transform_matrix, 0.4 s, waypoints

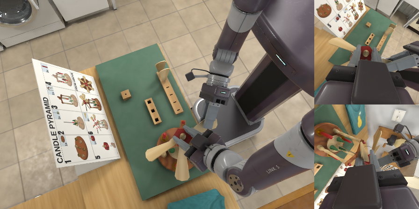R 423 145 272, 56 69 -47, -4 58 81, 21. L 510 155 297, 28 -71 -64, -93 -38 1, 34. Camera 610 260 932, -10 -33 -94, -92 39 -4
right matrix: -0.830 -0.040 0.556 0.423 0.433 0.581 0.689 0.145 -0.350 0.813 -0.466 0.272; gripper: 0.021
left matrix: 0.252 -0.925 0.284 0.510 -0.591 -0.379 -0.712 0.155 0.766 0.011 -0.642 0.297; gripper: 0.034

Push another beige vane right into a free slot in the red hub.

right matrix: -0.781 0.115 0.614 0.400 0.585 0.479 0.654 0.098 -0.219 0.870 -0.442 0.293
left matrix: 0.394 -0.792 0.467 0.509 -0.504 -0.611 -0.611 0.154 0.769 0.006 -0.639 0.297
